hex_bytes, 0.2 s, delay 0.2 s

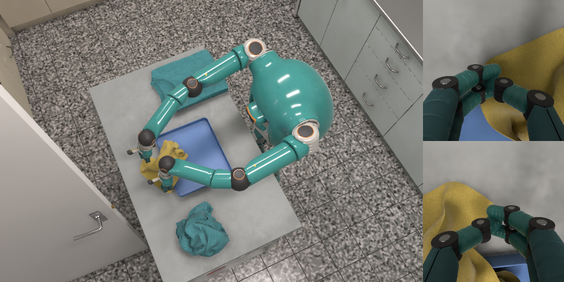R -333 1748 691, -21 98 4, -42 -12 90, 0, tips 0 1 141, 12 0 143, -12 1 143. L -231 1746 545, -16 98 -8, -42 0 91, 0, tips 0 -4 139, 12 0 143, -12 4 141. Base. Camera 1794, -1 92 40, 100 1 0

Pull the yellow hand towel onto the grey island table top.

800800800800800800FFF800800800800800800800800800800800800800800800825800AE889C80056D878800585878800800800
